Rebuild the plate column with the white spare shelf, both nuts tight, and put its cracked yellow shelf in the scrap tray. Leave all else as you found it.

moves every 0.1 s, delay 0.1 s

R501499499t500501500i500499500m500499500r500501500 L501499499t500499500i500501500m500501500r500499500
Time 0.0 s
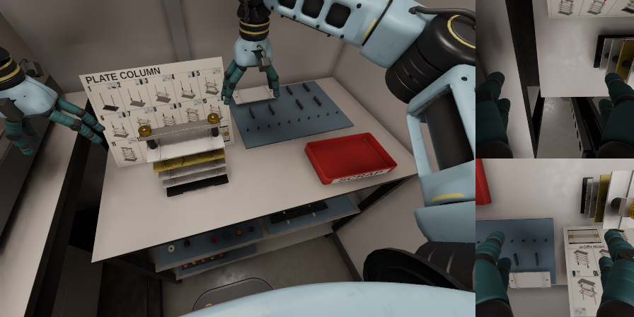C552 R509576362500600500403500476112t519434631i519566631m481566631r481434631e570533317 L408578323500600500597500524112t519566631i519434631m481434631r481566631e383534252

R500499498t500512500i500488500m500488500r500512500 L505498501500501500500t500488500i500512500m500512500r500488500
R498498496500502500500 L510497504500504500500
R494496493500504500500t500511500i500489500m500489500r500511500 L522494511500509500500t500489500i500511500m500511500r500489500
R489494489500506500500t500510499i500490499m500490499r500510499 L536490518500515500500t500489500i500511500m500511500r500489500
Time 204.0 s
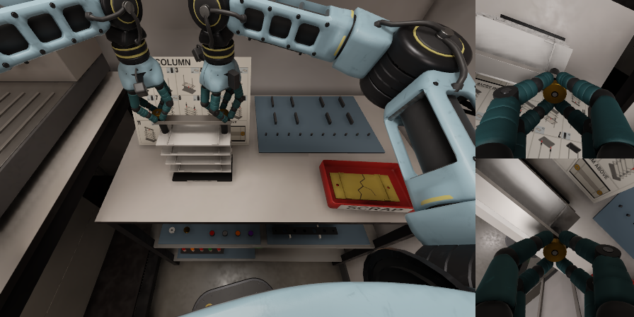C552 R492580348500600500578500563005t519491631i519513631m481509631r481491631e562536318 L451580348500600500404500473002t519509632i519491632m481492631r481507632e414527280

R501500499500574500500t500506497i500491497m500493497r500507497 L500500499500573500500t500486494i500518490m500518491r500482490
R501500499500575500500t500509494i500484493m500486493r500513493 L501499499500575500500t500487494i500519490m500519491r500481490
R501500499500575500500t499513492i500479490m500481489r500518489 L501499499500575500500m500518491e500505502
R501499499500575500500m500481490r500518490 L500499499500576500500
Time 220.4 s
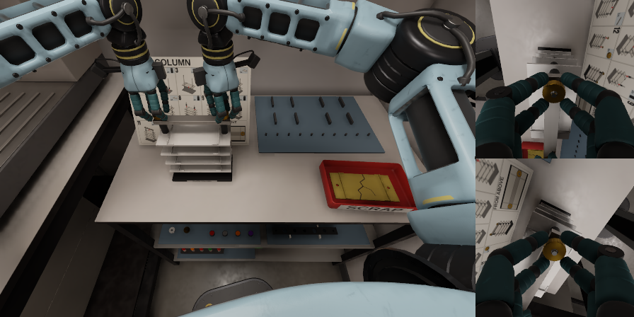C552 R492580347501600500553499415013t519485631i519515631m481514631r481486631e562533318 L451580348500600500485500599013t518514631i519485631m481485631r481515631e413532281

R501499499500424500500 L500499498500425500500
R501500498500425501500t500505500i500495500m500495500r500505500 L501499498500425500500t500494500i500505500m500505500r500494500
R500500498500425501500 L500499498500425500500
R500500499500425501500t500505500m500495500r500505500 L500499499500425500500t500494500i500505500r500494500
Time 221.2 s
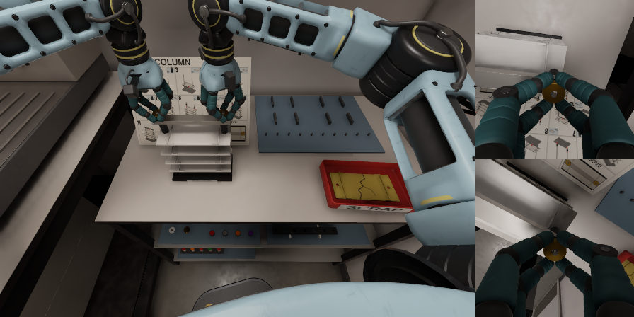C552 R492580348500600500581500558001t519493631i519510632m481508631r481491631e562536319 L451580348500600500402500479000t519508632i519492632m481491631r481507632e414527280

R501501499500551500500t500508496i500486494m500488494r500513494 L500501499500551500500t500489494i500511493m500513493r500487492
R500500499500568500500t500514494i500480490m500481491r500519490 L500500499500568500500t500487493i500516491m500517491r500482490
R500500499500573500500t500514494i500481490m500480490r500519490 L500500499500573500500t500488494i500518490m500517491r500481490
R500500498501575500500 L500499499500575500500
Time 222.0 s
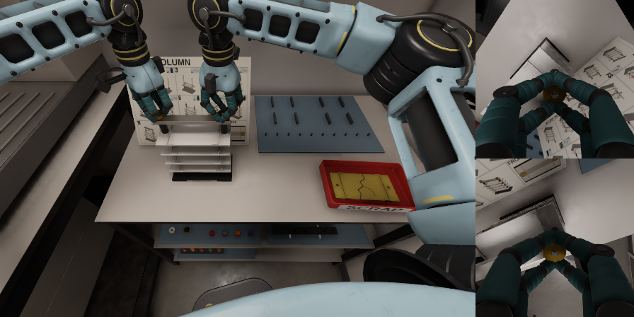C552 R492581348500600500589500454000t520495630i519506630m481506630r481495630e562534318 L451581348500600500438500578000t520504630i519493630m481496629r481502630e413531281

R501500499500576500500 L499499499500575500500
R501499499500576500500 L499499499500575500500r500485491e501502501
R501499499500576500500 L500499499500575500500
R501500499500575500500e497491498 L500499499501575500500i500516492
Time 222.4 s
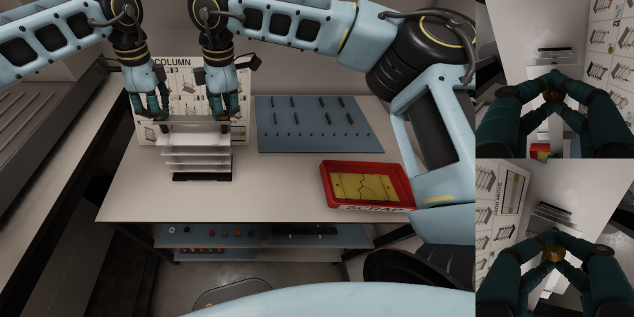C552 R492581348500600500536500407000t520495630i519506630m481506630r481495630e562533318 L451581348500600500504500600000t520501628i519495629m481496628r481503630e413533282

R501500499500575500500 L499499499501576500500
R501500499500575500500 L499499499500576499500
R501500499500575500500 L499500499500575500500
R501499499500575500500t499511494r500517490 L500500500500575500500m500512494
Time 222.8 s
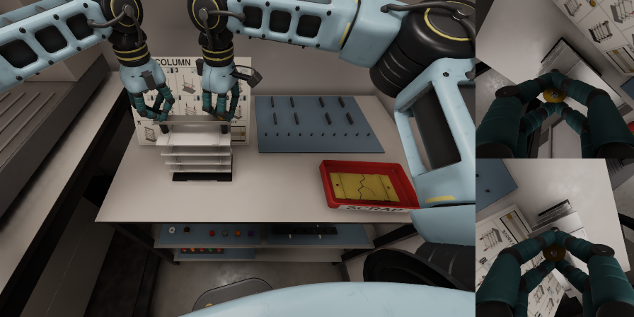C552 R492581348500600500447500415000t520495630i519506630m481506630r481495630e562530317 L451581348500600500582500557000t520501628i519495630m481497628r481504630e412534282

R501499499499575500500t499506496i500489494m500488494r500511494 L500499500500575500500t499497499i500510494m500506497r500490494
R501498499499568500500t499497499i500500498m500499498r500500498 L500498500500568500500t499506502i500499499m500496501r500501499
R501497498500530500500t499491501i500508501m500508501r500492501 L500497500500530500500t499512503i500491501m500489503r500509501
R501497498500486500500i500509501m500508501r500490501 L500497499500485500500t499513502i500489502m500487503r500511501
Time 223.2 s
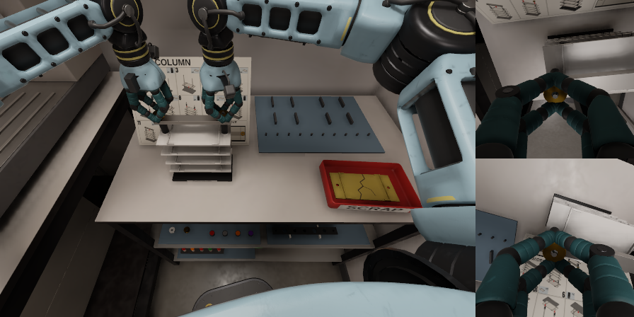C552 R492581348500600500402500479000t519494630i519506630m481506630r481494630e562528316 L451581348500600500598500480000t520502629i519496629m481497628r481504630e412535282

R501498498500449500500t499493501i500509501m500507501r500490501 L501498499500449500500t499512502i500489502m500487503r500511501
R501499499500432500500r500492500 L501499499500432500500t499508501i500494501r500508501
R501500499500427500500t500499500i500502500r500497500 L501500499500427500500t500502500i500498500m500498500r500504500
R501500499500426500500r500501500 L500499498500425500500t500498500i500501500m500501500r500499500e502493499
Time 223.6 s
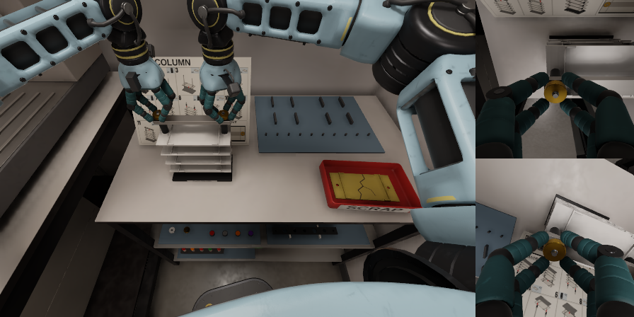C552 R492580348500600500412500452013t518485631i519515631m481514631r481484631e562529316 L451580348500600500600500509015t519516632i519485631m481484631r481516631e412535282

R500500498500425500500i500499500 L500499498501425500500
R500499498500425500500e498505502 L500499498501425500500
R500499498500425500500 L501499498500425500500
R500499499500425500500 L500499499500425500500
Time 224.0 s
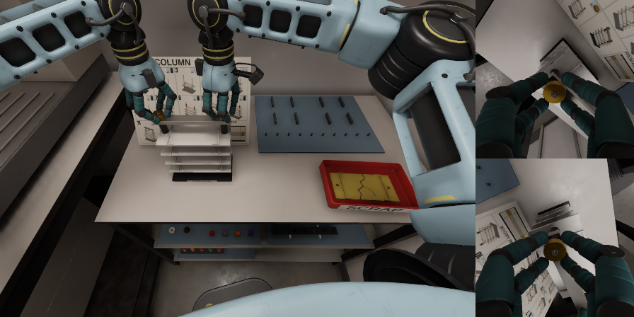C552 R492580348500600500465500406014t518485631i519515631m481515631r481485631e562531317 L451580348500600500569500572013t519515632i519485631m481485631r481515631e412533281

R500500499500425500500 L501499499500425500500
R500500499500425500500 L500500499500425500500
R501500499500425500500 L500500499500425500500
R501499499500425500500 L500499498500425500500
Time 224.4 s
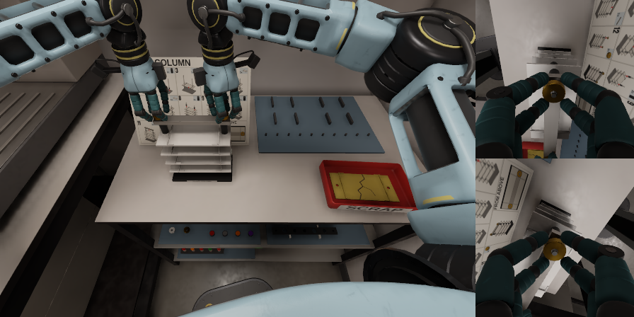C552 R492581347500600500553499415013t518485631i519515631m481515631r481485631e562533318 L451581348500600500485500599013t519515632i519486631m481485631r481515631e412531281

R501499498500425500500 L500499498500425500500
R500500498500424500500t500505500i500496500m500494500r500505500 L501499498500425500500t500494500i500506500m500505500r500495500
R500499498500424501500 L500500499500425500500
R500500499500425501500t500505500i500496500m500494500r500505500e501503500 L500500499500425500500t500494500m500506500r500495500
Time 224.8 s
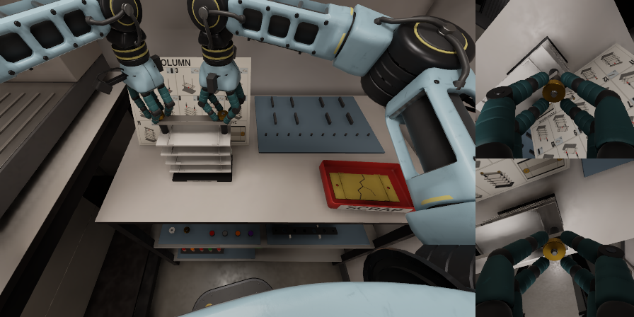C552 R492581347501600500598499481012t518486631i519514631m481514631r481486631e562535318 L451581348500600501417500556011t519514632i519486631m481486631r481514631e413530281

R501500499500425501500t500505500i500496500m500494500r500505500 L500500499500424500500t500494500i500506500m500506500r500495500e506493500
R501501499500433500500t500499500i500495500m500494500r500505500 L501501499500432500500t500499499i500505500m500506500r500495500
R501501499500470500500t500498500i500501500m500499500r500505500 L501501499500470500500i500501499m500506499r500495500
R500502499500514500500t500503499i500496498m500495498r500504498 L500501499500515500500t500495498i500504498m500505498r500497499
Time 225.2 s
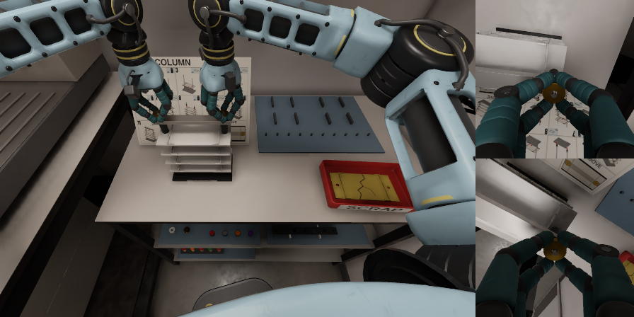C552 R492580348500600500581500558003t519492631i519510631m481507632r481491631e562536319 L451580348500600500402500479000t519508632i519492632m481491632r481508631e414528281

R500501499500550500500t500509497i500489495m500489494r500511495 L500501499500551500500t500489496i500510495m500511494r500490495
R500501499500568500500t500514494i500482491m500482490r500517490 L500501499500568500500t500485493i500517491m500517490r500483490
R500500499500574500500t500513494i500482491m500481489r500517490 L500500499500573500500t500487493i500520489m500518489r500482489
R500500499500575500500 L500500499500575500500r500483490
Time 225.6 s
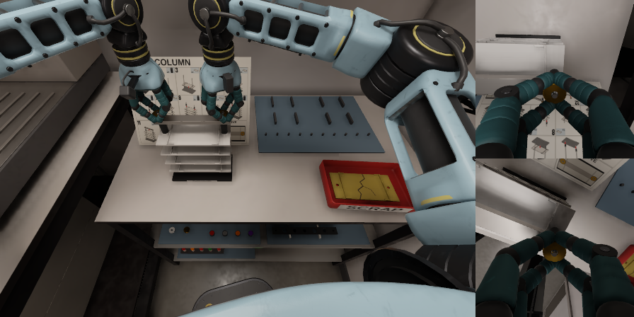C552 R492581348500600500594500533000t519494630i519507630m481506631r481494630e562536318 L451581348499600500400499508000t519504630i519493631m481495630r481507631e413528281

R500499499500575500500 L500499499500575500500t499489495m500516491
R500499499500575500500 L500499499500575500500
R500499499501575500500 L500499499500575500500
R500499499500576499500e497492498 L500499499500575500500
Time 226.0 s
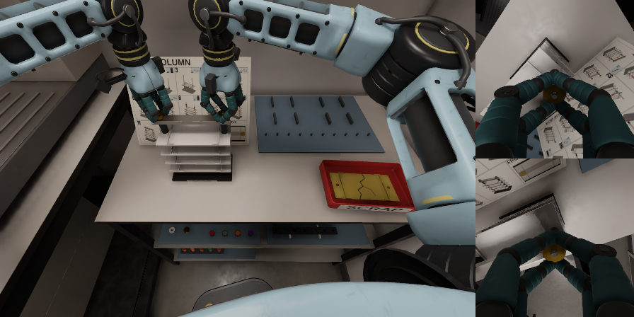C552 R492581348500600500589500454000t520495629i519506630m481506631r481495630e562535318 L451581348500600500438500578000t519504630i519493631m481495630r481506630e413531281

R500499499500576499500 L500499499500575500500i500517491r500486493
R500499499500576500500 L500499499500575500500
R501499499500575500500 L499499499500575500500i500518490e500502500
R501499499500575500500 L499499499500575499500r500485492
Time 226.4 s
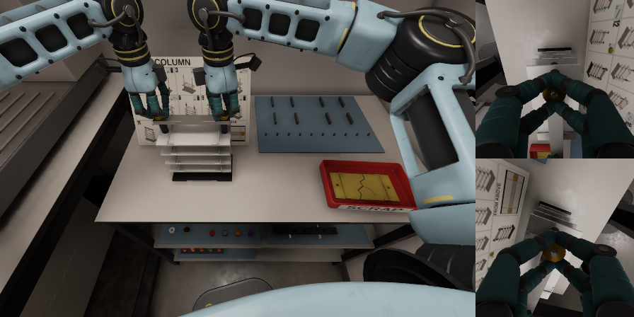C552 R492581347500600500526500403000t520495630i519506630m481506631r481495630e562532318 L451581348500600500514500599000t520500629i519494631m481498629r481504629e413533282

R501499499500575500500 L499499499500575499500i500519490
R501499499500575500500 L499499499500575499500m500514493
R501499499500575500500 L499499499501575500500
R501499499500575500500m500482490r500516491 L500499499501576500500m500513493
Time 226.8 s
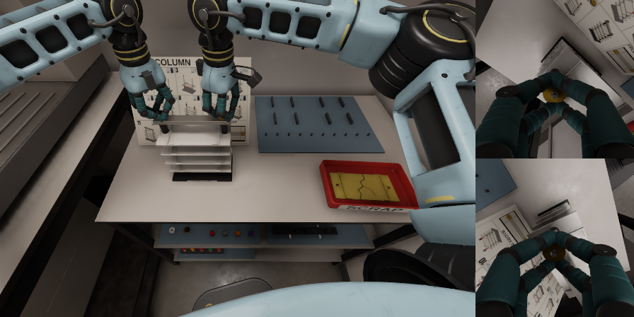C552 R492581348500600500447500415000t520495630i519506630m481506631r481495630e562531317 L451581348500600500582500557000t520501629i519494631m481498629r481505630e412534282

R501498499500575500500t499505497i500490495m500488493r500510494e497490497 L500499500500576500500t499497498i500512493m500507496r500490494
R501497499500572500500t499497500i500500499m500500498r500500499 L500498500500572500500t499506501i500501498m500495500r500501499
R502497498500553500500t499491501i500507501m500508500r500492501 L500498500500552500500t499512502i500492500m500487502r500508501
R502497498t499491502i500508502m500508501r500491502 L501497499500530500500t499514502i500489501m500485502r500510501
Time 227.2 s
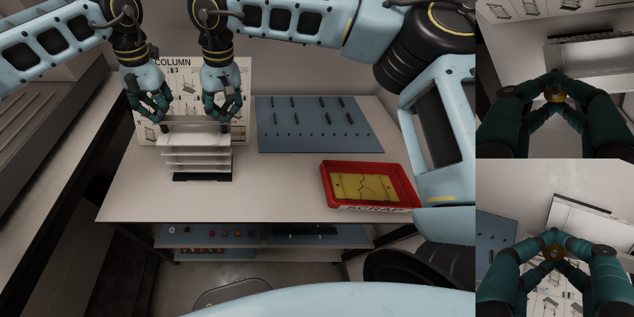C552 R492581348500600500402500480000t519494630i519506629m481506630r481494630e562528316 L451581348500600500598500479000t520502629i519496630m481499629r481505630e412535282

Rt499493501i500509502m500507501r500490501 L501498499t499512502i500488502m500485503r500510502
Rm500505501r500492501 L501499499500504500500t499508501i500493501r500508501
R501500499500501500500t500499500i500502500m500502500r500497500 Lt500502500i500498500m500498500r500503500
Rr500501500 Lt500498500i500501500m500501500r500499500
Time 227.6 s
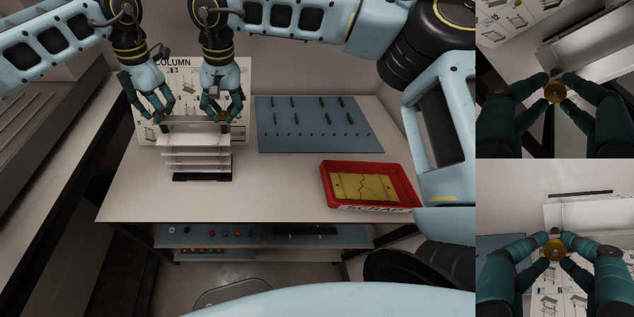C552 R492580347500600500400500506014t518485631i519515631m481514631r481484631e562527316 L451580348500600500589500454016t518517631i519484631m481484631r481515631e412536282

Ri500499500 Lm500503500
R500499499500488500500 L500499498500487500500m500502500
R500499499500466500500 L501499498500466500500
R500499499500445500500 L501499498500445500500
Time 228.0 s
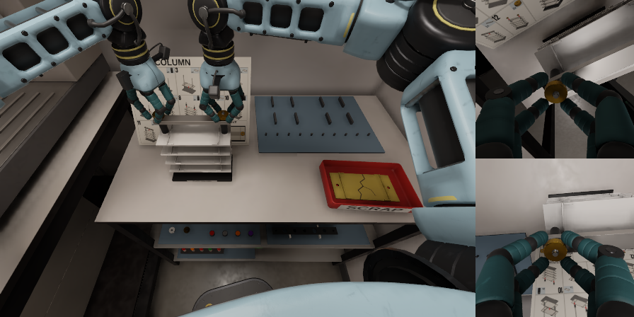C552 R492581347500600500400500505014t519485631i519515631m481515631r481485631e562527316 L451580348500600500590500456013t518515631i519485631m481485631r481515631e412536282

R500499499500432500500 L500499498500432500500
R500499498500427500500 L500499499500427500500
R500499498500425500500 L500499499500425500500e502494499
R500500498500425500500 L500499499500425500500
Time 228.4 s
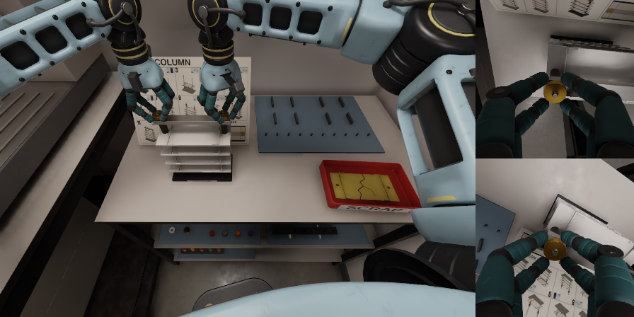C552 R492580348500600500417500444013t519485631i519515631m481515631r481485631e562529316 L451580348500600500598500519013t518515631i519485631m481485631r481514631e412535282

R500499499500425500500 L501499498500425501500
R501500499500425500500 L501500498500425501500
R501499499500425500500 L500500498500425501500
R501500499500425500500 L500499499500425500500
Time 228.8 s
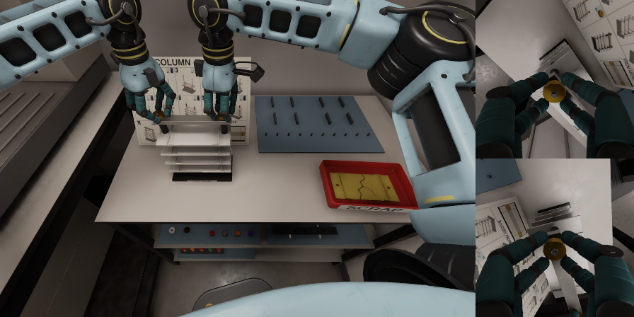C552 R492580348500600500485500401013t519485631i519515631m481515631r481485631e562532317 L451580348500600500553500585013t518515631i519485631m481485631r481514631e412533282

R500500498500425500500 L500499499501425500500
R500500498500425500500e498504501 L500499499500425500500
R500499498501425500500 L500500498500425500500
R500499498501425500500 L500499498500425500500e504493500
